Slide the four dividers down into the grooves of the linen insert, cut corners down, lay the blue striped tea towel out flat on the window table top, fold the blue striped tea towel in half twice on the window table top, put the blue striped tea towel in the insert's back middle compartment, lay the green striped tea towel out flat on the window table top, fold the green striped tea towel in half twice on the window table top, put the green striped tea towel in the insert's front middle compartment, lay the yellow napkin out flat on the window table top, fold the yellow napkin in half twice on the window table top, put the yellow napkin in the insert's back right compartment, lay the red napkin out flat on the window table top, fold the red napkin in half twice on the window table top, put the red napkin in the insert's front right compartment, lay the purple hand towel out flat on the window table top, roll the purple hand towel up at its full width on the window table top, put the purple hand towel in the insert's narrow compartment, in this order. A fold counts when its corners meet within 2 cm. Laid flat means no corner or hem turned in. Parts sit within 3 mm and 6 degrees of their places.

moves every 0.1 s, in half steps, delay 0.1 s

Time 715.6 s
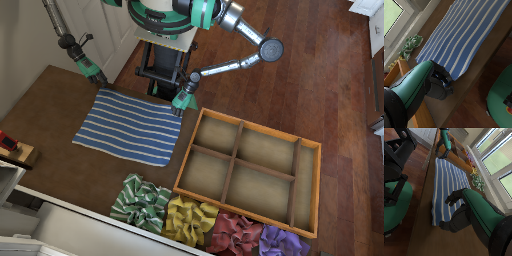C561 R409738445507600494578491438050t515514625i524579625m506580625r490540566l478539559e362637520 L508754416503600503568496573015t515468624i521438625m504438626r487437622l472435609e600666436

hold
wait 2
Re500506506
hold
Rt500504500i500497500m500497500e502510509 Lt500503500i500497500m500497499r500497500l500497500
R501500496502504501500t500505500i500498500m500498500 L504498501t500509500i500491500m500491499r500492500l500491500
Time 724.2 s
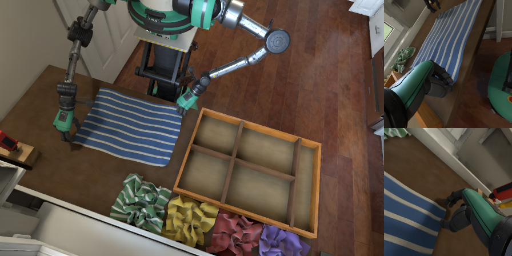C561 R391746375500600499469499405042t515518624i524575625m506576626r490540566l479539560e390700483 L514754418501600501585499552004t515463625i521444625m504444625r487443622l473441609e604658440

L510500509
hold
hold
hold
hold
L502488494498502501500t500502500i500497500m500497500r500497500l500497500
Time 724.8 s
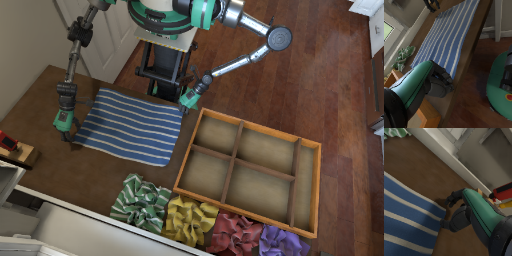C561 R391746375500600499469499405042t515518624i524575625m506576626r490540566l479539560e390700483 L517754420501600501585498552004t515463625i521444625m504444625r487443622l473441609e605656441

L500476485497504503500t500508500i500492500m500491500r500492500l500493500
L496466470498500501500t500513500i500487500m500487500r500489499l500490500
L490466456498494501500t500516499i500484500m500484500r500486500l499485500
L481468441499488502500l500489500
L474472430499482502500t500506500r500493500l500492500
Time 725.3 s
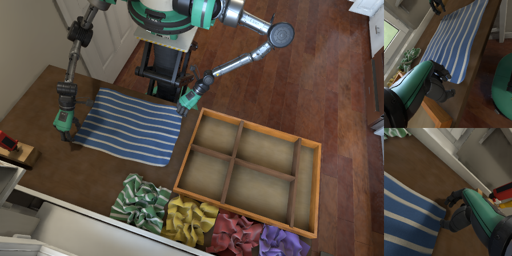C561 R391746375500600499469499405042t515518624i524575625m506576626r490540566l479539560e390700483 L515748413500600499585501553035t515478624i521428625m504428625r487429622l472427609e606653442

L471474425500478500500
L469478425500476500500
L470484423500474500500
L471490419500472500500e470536460
L471494419498470499500e466536459
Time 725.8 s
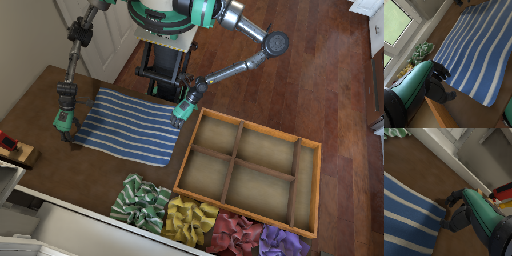C561 R391746375500600499469499405042t515518624i524575625m506576626r490540566l479539560e390700483 L508743393499600500572501570042t515482624i521425625m504424625r487424621l472422609e601660435

L471496419498470499500
L472496421498470499500
L474500422498470499500
L472500421498470501500
L470502421498472501500
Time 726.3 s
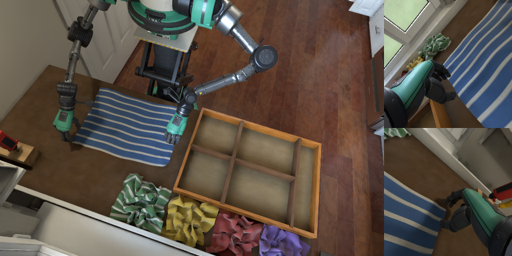C561 R391746375500600499469499405042t515518624i524575625m506576626r490540566l479539560e389700483 L501742372500600499550501586042t515482624i521425625m504424625r487424621l472422609e591670425

L470504423498472499500
L472508423498476499500e443524465
L477514435498484499500
L483520449498492499500
L489520466
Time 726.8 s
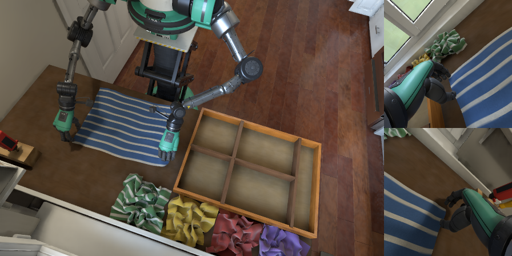C561 R390746375500600499469499405042t515518624i524575625m506576626r490540566l479539560e390700483 L494745353500600499532501595042t515482624i521425625m504424625r487424621l472422609e577677416

L494514476
L497506489
hold
hold
L500500500
hold
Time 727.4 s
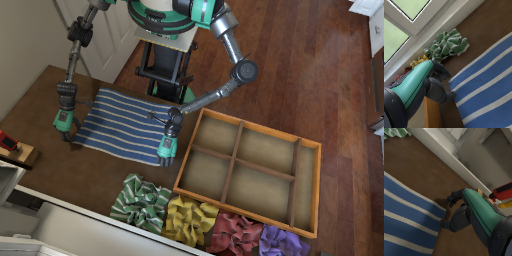C561 R391746375500600499469499405042t515518624i524575625m506576626r490540566l479539560e390700483 L492747349500600498532502595042t515482624i521425625m504424625r487424621l472422609e573679415

R499504502 L500506500
R499512502 L500510500
R499520504 L500516500502500501500
R501524504 L502518499
R501526504 L502522499
